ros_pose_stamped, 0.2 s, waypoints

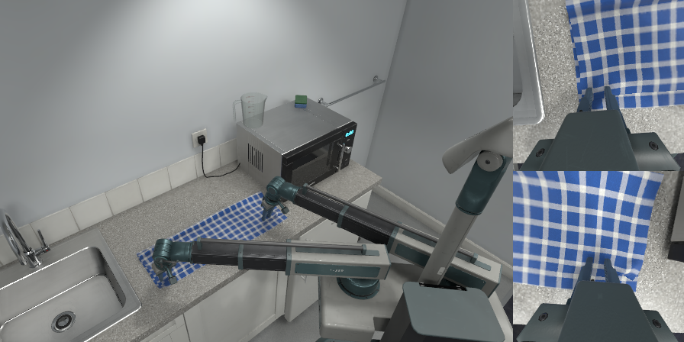R 435 529 926, 17 17 -97, 71 -71 0, 22. L 61 896 928, 21 20 -96, 71 -71 0, 22. Camera -704 448 2107, 78 9 -62, 12 -99 0
right_pose: {position: {x: 0.4347, y: 0.5294, z: 0.9256}, orientation: {x: -0.917, y: -0.379, z: -0.114, w: 0.046}}
right_gripper: {position: 0.0215}
left_pose: {position: {x: 0.0614, y: 0.8961, z: 0.9282}, orientation: {x: -0.914, y: -0.378, z: -0.137, w: 0.055}}
left_gripper: {position: 0.0221}

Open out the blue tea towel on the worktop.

right_pose: {position: {x: 0.4329, y: 0.5287, z: 0.9277}, orientation: {x: -0.915, y: -0.379, z: -0.127, w: 0.050}}
left_pose: {position: {x: 0.0610, y: 0.8961, z: 0.9292}, orientation: {x: -0.913, y: -0.377, z: -0.143, w: 0.057}}
